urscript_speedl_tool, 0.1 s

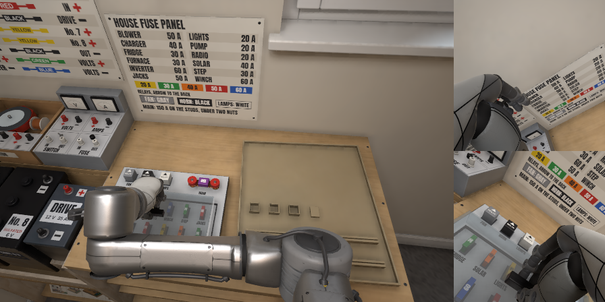R -208 605 326, 0 100 0, 13 0 99, 9, tips 16 38 133, 26 63 135, 6 63 135, -11 46 60. L -247 92 437, 0 100 0, -2 0 -100, 104, tips 9 10 133, 25 -112 135, 7 -113 135, -11 -113 131. Base. Camera 711, -2 76 65, 100 3 0

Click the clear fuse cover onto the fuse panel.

speedl(in_tool([0.000, 0.000, 0.000, 0.00, 0.00, 0.00]), a=5) # right
rq_move(255) # right
set_thumb([0.000, 0.000, 0.000]) # right
set_index([0.000, 0.000, 0.000]) # right
set_middle([0.000, 0.000, 0.000]) # right
set_ring([0.000, 0.000, 0.000]) # right
speedl(in_tool([0.000, 0.000, 0.000, 0.00, 0.00, 0.00]), a=5) # left
rq_move(0) # left
set_thumb([0.000, 0.000, 0.000]) # left
set_index([0.000, 0.000, 0.000]) # left
set_middle([0.000, 0.000, 0.000]) # left
set_ring([0.000, 0.000, 0.000]) # left
set_base([0.000, 0.000, 0.00])
